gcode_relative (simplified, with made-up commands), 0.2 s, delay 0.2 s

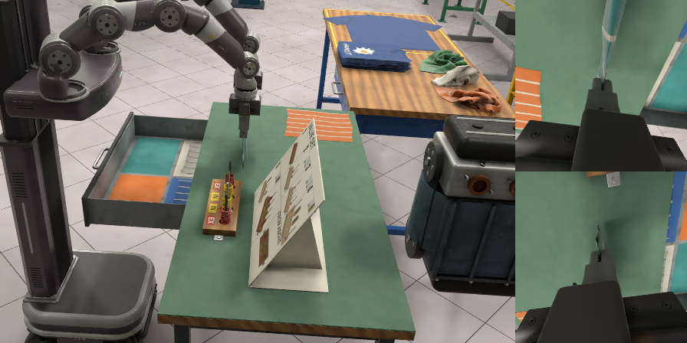R 562 -58 956, 0 -1 -100, -100 2 0, 2. L 563 150 956, 0 0 -100, -100 2 0, 2. Base. Camera 594 -1616 1732, 1 86 -51, 100 2 6

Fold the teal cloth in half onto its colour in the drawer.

T1 G91 G1 X0.0 Y0.1 Z0.4 A0.0 B0.0 C0.0 S0.0
T2 G91 G1 X0.0 Y0.0 Z0.0 A0.0 B0.0 C0.0 S0.5
